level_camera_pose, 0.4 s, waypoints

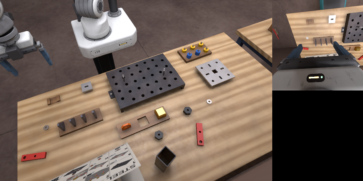R -395 424 397, 0 100 0, 92 0 38, 110. Base. Camera 1522, -4 83 55, 100 5 0
R401606349500600500592500538110 B500500500

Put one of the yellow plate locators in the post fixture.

R401630349
